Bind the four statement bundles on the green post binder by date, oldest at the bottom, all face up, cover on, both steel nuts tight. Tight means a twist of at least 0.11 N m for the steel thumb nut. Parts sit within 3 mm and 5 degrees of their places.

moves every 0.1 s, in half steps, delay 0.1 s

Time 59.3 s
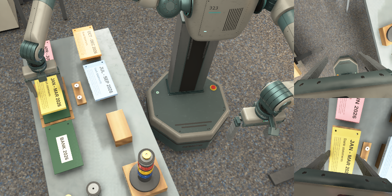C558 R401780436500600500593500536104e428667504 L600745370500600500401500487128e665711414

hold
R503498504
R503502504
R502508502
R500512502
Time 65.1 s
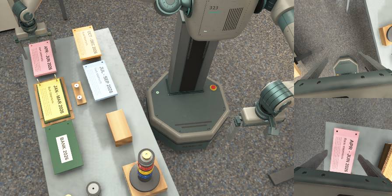C558 R378785494500600500594500534127e433667535 L600745370500600500401500487128e665711414

R504530503
R504530503
R504522503
hold
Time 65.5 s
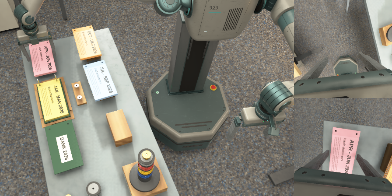C558 R378790494500600500594500533115e432669534 L600745370500600500401500487128e665711414

hold
R502500502500500500460
R500498502500500500460
R500498502500500500460
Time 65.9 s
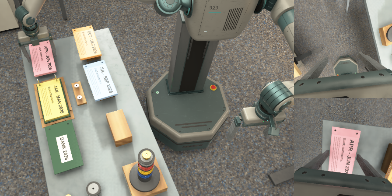C558 R379791494500600500594500533105e432670534 L600745370500600500401500487128e665711414

R500498502498500500490
R500498502498500500490
R502498502500500500490
hold
R502498502
